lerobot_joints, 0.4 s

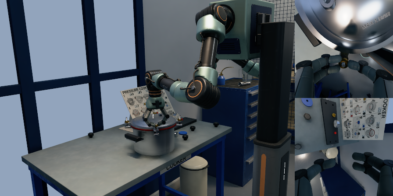R joints -10 26 140 18 -91 20, 442 -279 319, 58 1 -81, 81 1 58, 34, tips 0 -26 129, 12 25 131, -12 25 131. L joints -20 31 125 30 -99 75, 313 321 170, 1 -1 -100, -53 -84 0, 13, tips 0 16 130, 12 -13 130, -12 -15 130. Torso joints 943. Base. Camera -492 1202 556, 68 -70 -20, -72 -69 -4
{"right_j1.pos": -10.4, "right_j2.pos": 26.3, "right_j3.pos": 140.1, "right_j4.pos": 18.3, "right_j5.pos": -90.8, "right_j6.pos": 19.5, "right_grip.pos": 27, "right_thumb_x.pos": 0.0, "right_thumb_y.pos": -26.0, "right_thumb_z.pos": 129.1, "right_index_x.pos": 11.5, "right_index_y.pos": 24.8, "right_index_z.pos": 131.0, "right_middle_x.pos": -11.5, "right_middle_y.pos": 25.2, "right_middle_z.pos": 130.7, "left_j1.pos": -19.9, "left_j2.pos": 31.1, "left_j3.pos": 124.6, "left_j4.pos": 30.0, "left_j5.pos": -99.4, "left_j6.pos": 75.1, "left_grip.pos": 10, "left_thumb_x.pos": 0.0, "left_thumb_y.pos": 16.4, "left_thumb_z.pos": 129.7, "left_index_x.pos": 11.5, "left_index_y.pos": -12.9, "left_index_z.pos": 130.4, "left_middle_x.pos": -11.5, "left_middle_y.pos": -14.8, "left_middle_z.pos": 130.1, "t1.pos": 943.4, "forward.pos": 0.0, "left.pos": 0.0, "turn_left.pos": 0.0}

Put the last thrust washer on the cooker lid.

{"right_j1.pos": -10.4, "right_j2.pos": 26.3, "right_j3.pos": 140.1, "right_j4.pos": 18.3, "right_j5.pos": -90.8, "right_j6.pos": 19.5, "right_grip.pos": 27, "right_thumb_x.pos": 0.0, "right_thumb_y.pos": -26.2, "right_thumb_z.pos": 129.1, "right_index_x.pos": 11.5, "right_index_y.pos": 24.9, "right_index_z.pos": 130.9, "right_middle_x.pos": -11.5, "right_middle_y.pos": 25.3, "right_middle_z.pos": 130.6, "left_j1.pos": -20.3, "left_j2.pos": 29.3, "left_j3.pos": 122.5, "left_j4.pos": 28.0, "left_j5.pos": -97.7, "left_j6.pos": 73.1, "left_grip.pos": 0, "left_thumb_x.pos": 0.0, "left_thumb_y.pos": 12.5, "left_thumb_z.pos": 128.1, "left_index_x.pos": 11.5, "left_index_y.pos": -11.4, "left_index_z.pos": 129.6, "left_middle_x.pos": -11.5, "left_middle_y.pos": -7.8, "left_middle_z.pos": 126.1, "t1.pos": 943.5, "forward.pos": 0.1, "left.pos": 0.0, "turn_left.pos": 0.0}
